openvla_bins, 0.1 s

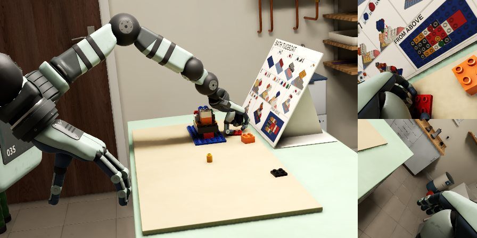R -125 107 688, 8 96 27, 100 -8 -3, 81, tips 13 -10 103, 18 89 104, 3 89 105, -11 90 102. L 184 44 1556, 9 96 27, -81 22 -54, 21, tips 13 -16 90, 14 -62 91, 5 -37 62, -8 -34 56. Base. Camera 490, -8 -96 -27

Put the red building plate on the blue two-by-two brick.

128 128 128 128 128 128 255 128 128 128 128 128 128 128 128 128 128 128 128 128 128 128 128 128 128 47 128 127 128 128 131 128 128 128 128 128 128 128 128 128 128
